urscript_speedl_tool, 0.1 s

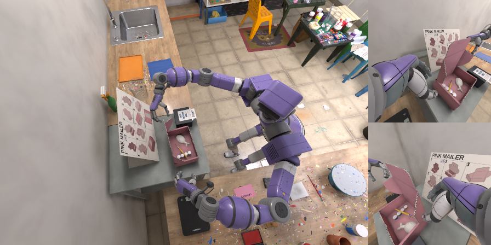R -144 876 478, 43 76 -49, -76 0 -65, 43, tips 15 18 124, 21 75 125, 4 76 125, -12 76 122. L -11 871 151, 9 76 64, 99 -1 -13, 43, tips 15 -18 124, 21 -76 125, 4 -76 125, -13 -76 122. Base. Camera 1065, -3 89 45, 100 3 0

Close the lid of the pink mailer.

speedl(in_tool([0.000, 0.000, 0.000, 0.00, 0.00, 0.00]), a=5) # right
rq_move(141) # right
set_thumb([0.000, 0.000, 0.000]) # right
set_index([0.000, 0.000, 0.000]) # right
set_middle([0.000, 0.000, 0.000]) # right
set_ring([0.000, 0.000, 0.000]) # right
speedl(in_tool([0.059, -0.105, 0.056, 0.00, 0.00, 0.00]), a=5) # left
rq_move(142) # left
set_thumb([0.000, 0.000, 0.000]) # left
set_index([0.000, 0.000, 0.000]) # left
set_middle([0.000, 0.000, 0.000]) # left
set_ring([0.000, 0.000, 0.000]) # left
set_base([0.000, 0.000, 0.00])
